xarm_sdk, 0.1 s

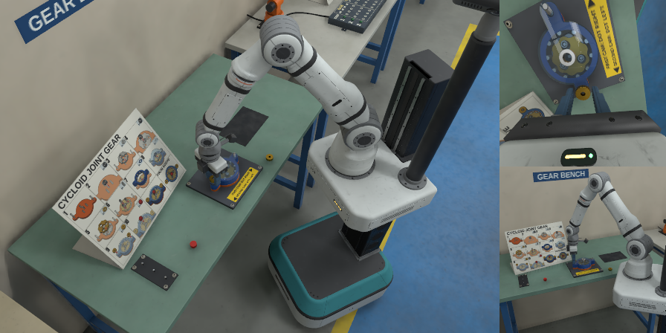R 488 -170 74, 0 0 -100, -32 95 0, 35. Base. Camera 728 656 1199, -26 -57 -78, -91 42 0
arm.set_servo_cartesian([488.0, -169.6, 73.8, 179.9, -0.1, -161.4])
arm.set_gripper_position(270)
base.move(0.0, 0.0, 0.0)

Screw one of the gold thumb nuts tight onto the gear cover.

arm.set_servo_cartesian([488.1, -169.6, 73.6, 179.9, -0.1, -130.4])
